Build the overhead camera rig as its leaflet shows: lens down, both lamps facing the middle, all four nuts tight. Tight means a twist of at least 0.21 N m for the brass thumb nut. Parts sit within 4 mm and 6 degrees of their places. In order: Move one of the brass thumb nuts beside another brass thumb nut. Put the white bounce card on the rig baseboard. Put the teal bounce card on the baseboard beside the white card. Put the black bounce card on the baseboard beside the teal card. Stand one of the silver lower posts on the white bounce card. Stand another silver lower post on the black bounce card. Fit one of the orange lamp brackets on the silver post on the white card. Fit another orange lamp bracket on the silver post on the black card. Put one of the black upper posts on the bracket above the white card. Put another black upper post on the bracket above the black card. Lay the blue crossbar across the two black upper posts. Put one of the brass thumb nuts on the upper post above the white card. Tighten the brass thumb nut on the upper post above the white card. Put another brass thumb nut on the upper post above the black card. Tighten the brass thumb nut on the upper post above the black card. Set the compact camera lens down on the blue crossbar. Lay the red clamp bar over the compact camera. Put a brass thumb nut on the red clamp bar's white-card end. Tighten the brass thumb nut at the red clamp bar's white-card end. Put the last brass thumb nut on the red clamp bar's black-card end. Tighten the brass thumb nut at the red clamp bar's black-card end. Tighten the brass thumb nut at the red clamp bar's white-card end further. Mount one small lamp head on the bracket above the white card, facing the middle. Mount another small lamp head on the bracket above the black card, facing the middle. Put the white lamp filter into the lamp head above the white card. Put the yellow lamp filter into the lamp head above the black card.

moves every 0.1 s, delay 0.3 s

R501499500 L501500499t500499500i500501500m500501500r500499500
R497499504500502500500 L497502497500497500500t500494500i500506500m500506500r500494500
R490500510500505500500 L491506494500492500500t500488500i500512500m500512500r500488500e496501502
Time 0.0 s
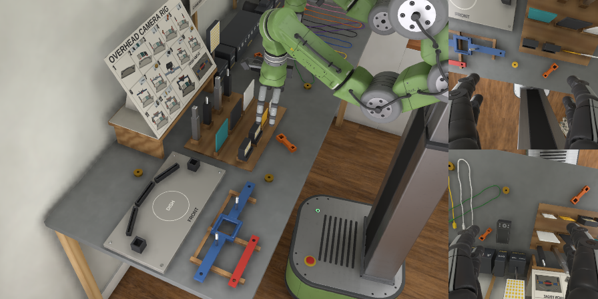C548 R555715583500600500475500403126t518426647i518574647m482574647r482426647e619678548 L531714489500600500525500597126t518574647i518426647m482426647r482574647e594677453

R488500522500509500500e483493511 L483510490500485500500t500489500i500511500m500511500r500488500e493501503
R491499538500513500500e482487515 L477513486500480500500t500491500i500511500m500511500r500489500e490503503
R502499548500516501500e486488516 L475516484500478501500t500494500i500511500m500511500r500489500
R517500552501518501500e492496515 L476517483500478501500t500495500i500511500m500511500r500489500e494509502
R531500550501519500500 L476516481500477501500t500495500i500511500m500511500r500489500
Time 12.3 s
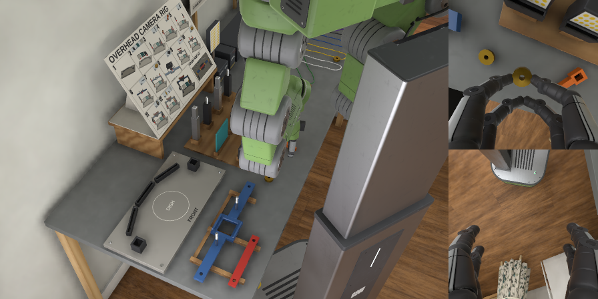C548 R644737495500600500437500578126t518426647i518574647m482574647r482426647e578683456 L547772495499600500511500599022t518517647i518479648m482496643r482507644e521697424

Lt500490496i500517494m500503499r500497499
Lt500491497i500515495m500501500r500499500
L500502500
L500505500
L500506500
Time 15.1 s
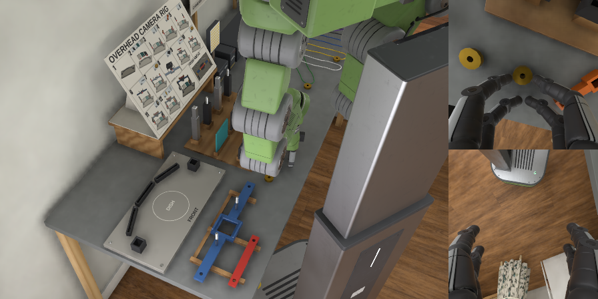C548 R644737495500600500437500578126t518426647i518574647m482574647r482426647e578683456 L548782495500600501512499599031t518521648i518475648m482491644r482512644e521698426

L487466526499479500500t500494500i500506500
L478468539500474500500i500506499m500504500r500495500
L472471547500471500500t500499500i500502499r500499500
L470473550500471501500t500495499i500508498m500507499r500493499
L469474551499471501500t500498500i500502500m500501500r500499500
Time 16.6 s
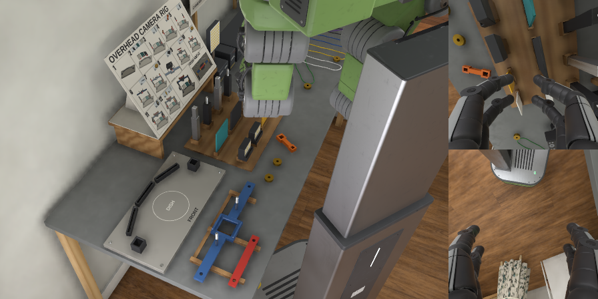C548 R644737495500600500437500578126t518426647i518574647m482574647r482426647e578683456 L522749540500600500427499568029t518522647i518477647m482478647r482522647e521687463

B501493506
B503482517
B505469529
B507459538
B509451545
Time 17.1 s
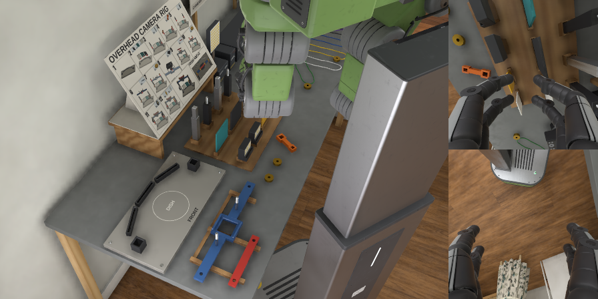C548 R644737498501600500435500576126t518426647i518574647m482574647r482426647e580683458 L521749540500600501425499567029t518522647i518477647m482478647r482522647e523687463

B511446551
B511444553
B510446551
B509451546
B508459539
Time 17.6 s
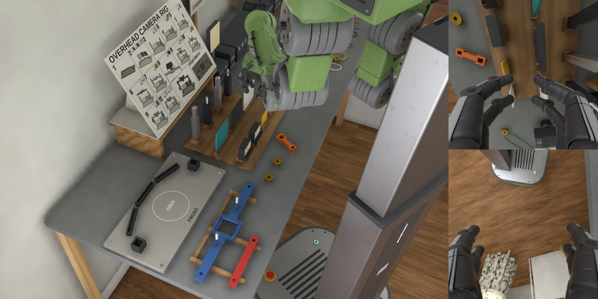C548 R653738527500600500424500565126t518426647i518574647m482574647r482426647e595683476 L525749548499600500416499553029t518522647i518477647m482478647r482522647e538687472

B506469529
B503482517
hold
hold
hold
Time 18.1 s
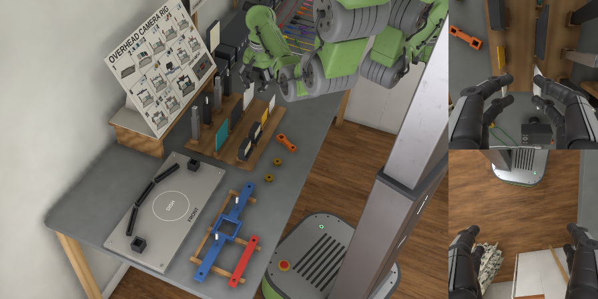C548 R655738549500600499416500555126t518426647i518574647m482574647r482426647e603683490 L525749554499600500410499543029t518522647i518477647m482478647r482522647e547687479

hold
hold
hold
hold
hold
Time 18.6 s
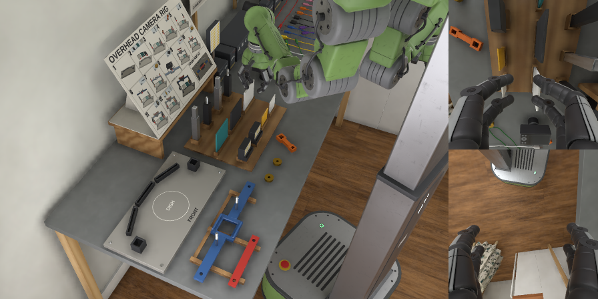C548 R654737548500600500416500554126t518426647i518574647m482574647r482426647e604683491 L524749552499600501409499542029t518522647i518477647m482478647r482522647e548687480

hold
hold
L497501504
L495504512
L493506522
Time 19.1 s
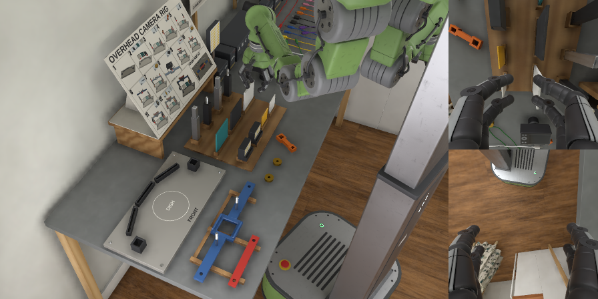C548 R655737549500600500416500554126t518426647i518574647m482574647r482426647e604683492 L525749553499600500409499542029t518522647i518477647m482478647r482522647e548687480

L493508526
L494506523
L496504514
L498501505
hold
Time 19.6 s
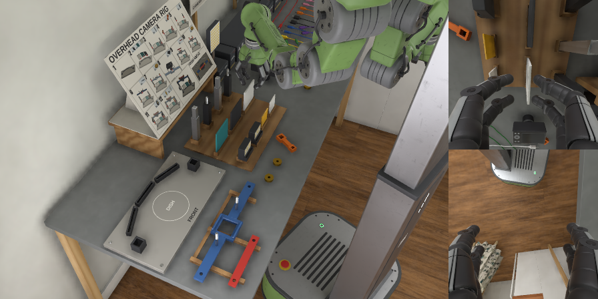C548 R654737549500600500416500554126t518426647i518574647m482574647r482426647e604683491 L522752563500600500409500542029t518522647i518477647m482478647r482522647e545683488

L500499499
hold
hold
hold
hold
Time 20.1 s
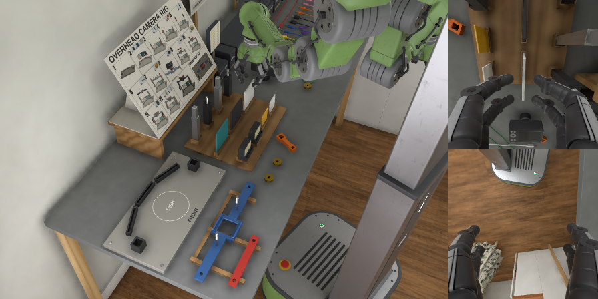C548 R655737549500600500416500554126t518426647i518574647m482574647r482426647e604683492 L521753565499600500409499542029t518522647i518477647m482478647r482522647e544681492

L500506498
L499513497
L500518497
L501518497t500496500i500503500m500503500r500497500
L500516498t500494500i500505500m500505500r500495500
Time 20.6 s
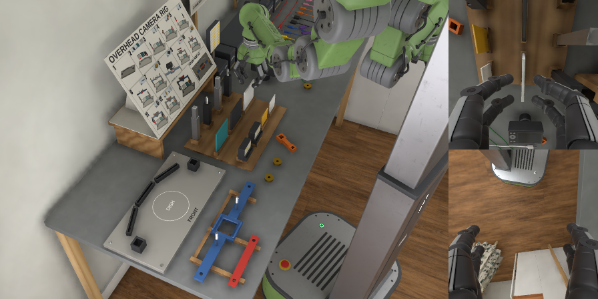C548 R654737549500600500416500554126t518426647i518574647m482574647r482426647e604683491 L520756565499600500409499542029t518522647i518477647m482478647r482522647e544681493

L500513499t500494499i500505500m500505500r500495500
Lt500494500i500505500m500505500r500495500
L500501499t500494500i500505500m500505500r500495500
L500499499t500495500i500505500m500505500r500495500
Lt500494500i500505500m500505500r500495500
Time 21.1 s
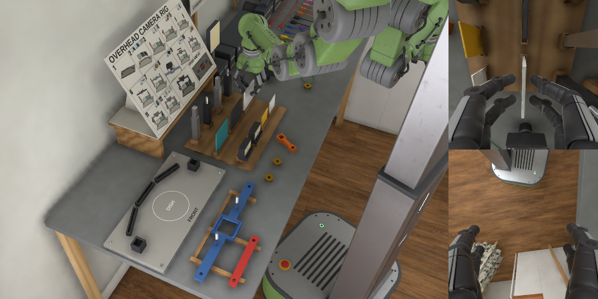C548 R654737549500600500416500554126t518426647i518574647m482574647r482426647e604683491 L520763565499600500409499542018t518516647i518482647m482482647r482517647e543681494

Lt500494500i500505500m500505500r500495500
Lt500495500i500505500m500505500r500495500
Lt500499500i500506500m500505500r500494500
Lt500498499i500502499m500502499r500497499
Lt500489495i500513494m500513494r500488494
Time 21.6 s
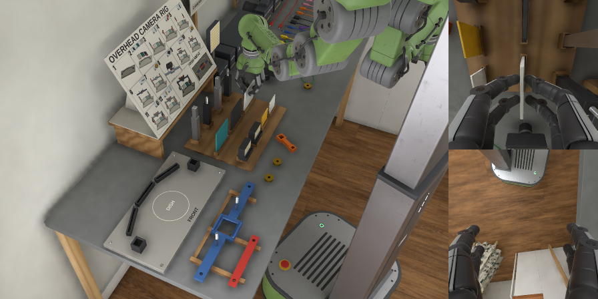C548 R654737549500600500416500554126t518426647i518574647m482574647r482426647e604683491 L520763565499600500409499542003t518507647i518489647m482489647r482510647e543681494

Lt500481490i500524487m500524487r500477487
L500498499t500476486i500532481m500531481r500470481
L500491499i500531481m500531481
L500483499
L500476499500499500500
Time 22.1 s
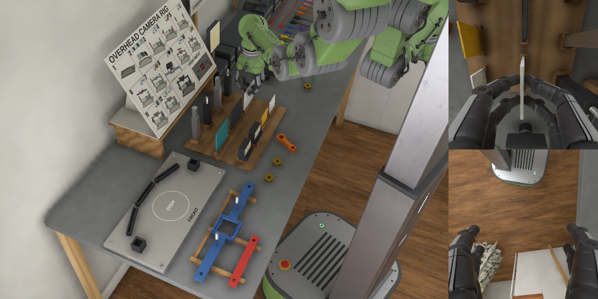C548 R654737549500600500416500554126t518426647i518574647m482574647r482426647e604683491 L520763565499600500409499542000t518506647i518491647m482491646r482506646e543681494

L500470498
L499457496500498500500
L496446493500497500500
L489441485499496499500
L483442475499496499500
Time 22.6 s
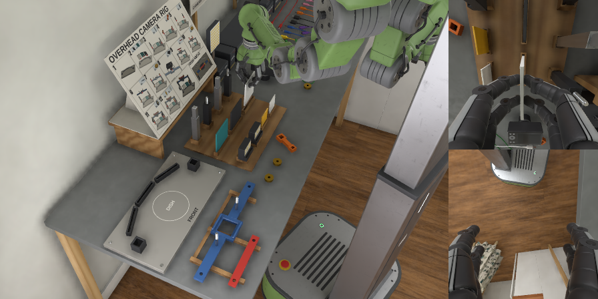C548 R654737549500600500416500554126t518426647i518574647m482574647r482426647e604683492 L520752564499600501409499542000t518505646i518491646m482492646r482506646e544681492

L476453463499497500500
L469467453499497500500
L464484446498496499500
L463497443498496499500
L464506442498496500500
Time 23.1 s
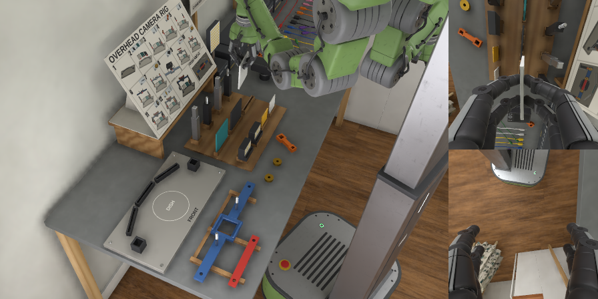C548 R654737549500600500416500554126t518426647i518574647m482574647r482426647e604683492 L512725552499600502407499536000t518505646i518491646m482492646r482506646e542680484

L465510442499497500500
L466511443499497500500
L467512443499496501500
L467513443499496501500
L466514443499496500500
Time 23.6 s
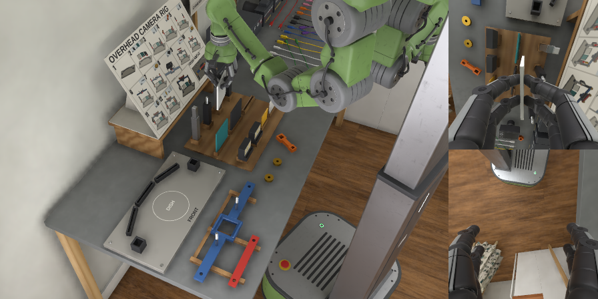C548 R654737549500600500416500554126t518426647i518574647m482574647r482426647e604683491 L494725523500600502404500530000t518505646i518491646m482492646r482506646e541683468

L465514443499496500500
L464514443498497501500
L463513443498497501500
L464512444499496501500
L463513445499496501500
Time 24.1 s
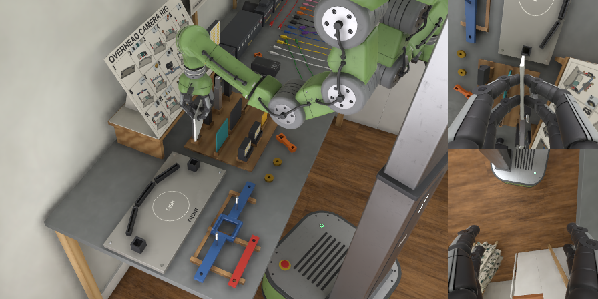C548 R654737549500600500416500554126t518426647i518574647m482574647r482426647e604683491 L474732491500600501403500522000t518505646i518491646m482492646r482506646e540686455

L462516446499497501500
L461518447499497501500
L461520448499496501500
L460522448499496501500
L460524449500496501500t500478487i500531480r500472483
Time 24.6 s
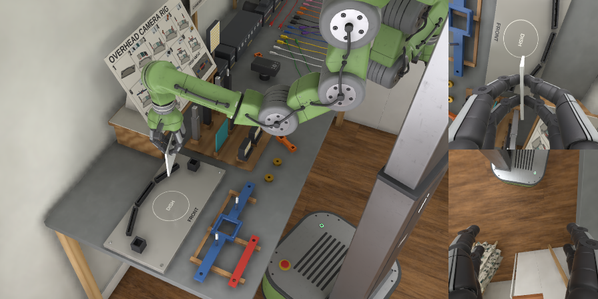C548 R654737549500600500416500554126t518426647i518574647m482574647r482426647e604683492 L455740463500600501401500516000t518505646i518491646m482492646r482506646e529686450

L462522451500497501500
L466519456499497502500
L475514468499498502500
L485510481
L494504491
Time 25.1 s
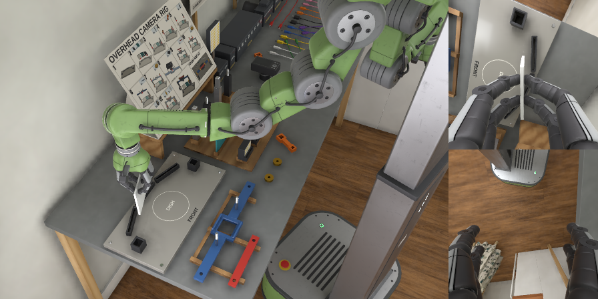C548 R654737548500600500416500554126t518426647i518574647m482574647r482426647e604683492 L435752438501600501400501510000t518505646i518491646m482492646r482506646e510680442

hold
L502499500500499501500
hold
hold
hold
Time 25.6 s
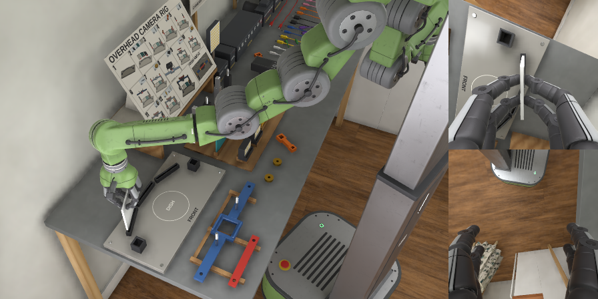C548 R654737549500600500416500554126t518426647i518574647m482574647r482426647e604683492 L430754433500600500400500509000t518505646i518491646m482492646r482506646e506678440

L501501500500501500500
L502503500
L502504501500501500500
L502504501
L502504501500501500500
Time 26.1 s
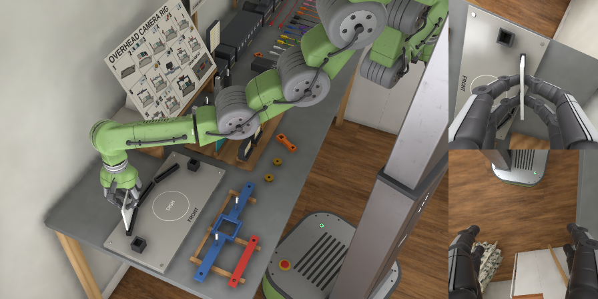C548 R654737548500600500416500554126t518426647i518574647m482574647r482426647e604683491 L430755433500600501400500509000t518505646i518491646m482492646r482506646e506678440

L502504501
L501504500
L501504500
L501504500
L501504500
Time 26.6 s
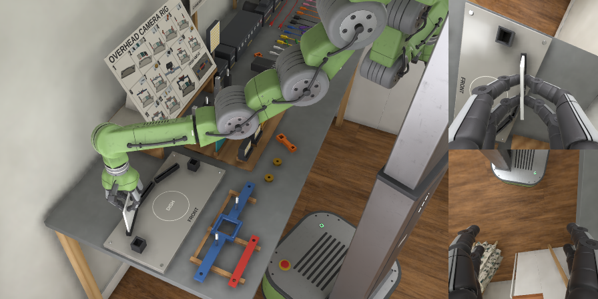C548 R654737548500600500416500554126t518426647i518574647m482574647r482426647e604683492 L431758433500600501401500510000t518505646i518491646m482492646r482506646e505678440

L502504500
L502503500
L501503500
L500503500
hold
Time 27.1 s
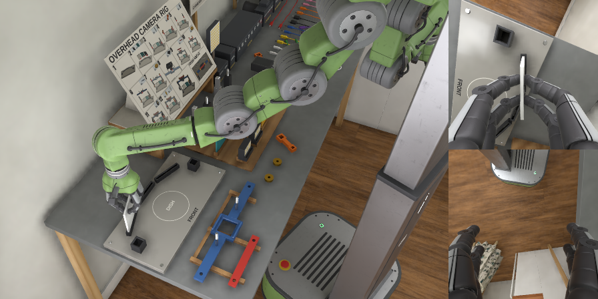C548 R654737548500600500416500554126t518426647i518574647m482574647r482426647e604683492 L431761433500600501401500510000t518506646i518491646m482492646r482506646e505678440

hold
hold
L502501500500500499500t500483491i500524487m500524487r500479488
Lt500494498i500509497m500509497r500492497
Lt500501500i500499500m500499500r500501500
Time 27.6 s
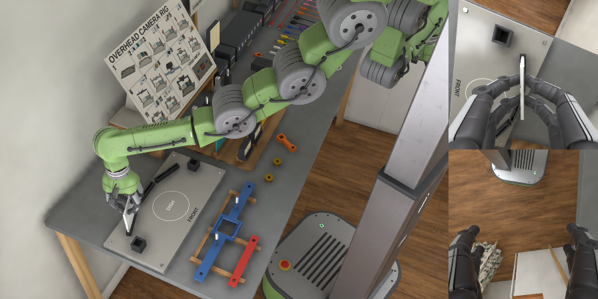C548 R654737549500600500416500554126t518426647i518574647m482574647r482426647e604683491 L430761433500600500401500510000t518505646i518491646m482492646r482506646e504677440

L502501499t500501500m500499500r500501500
Lt500502500i500499500m500499500r500501500
L502499500t500502500i500498500m500498500r500502500
L502492500t500507500i500495500m500495500r500505500
L501484500t500512500i500489500m500489500r500512500
